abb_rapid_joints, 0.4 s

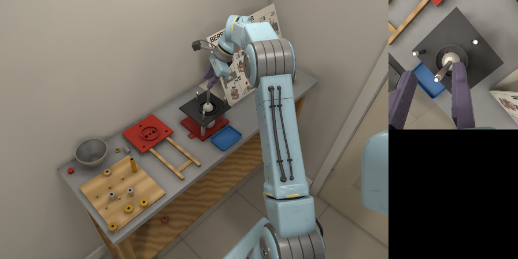R joints 34 45 -5 70 10 86 46, 609 -292 1031, 26 42 -87, 85 -52 0, 41. Torso joints 523. Base. Camera 19 331 1705, 49 -46 -74, -69 -73 0
MoveAbsJ [34.3,44.7,-4.8,69.8,9.5,86.5,45.6], vmax, fine, tool0;
g_MoveTo 41.0;
Set_torso [522.8];
Set_base [0.0,0.0,0.0];

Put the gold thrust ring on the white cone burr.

MoveAbsJ [28.0,43.3,-4.2,75.5,15.4,78.4,50.5], vmax, fine, tool0;
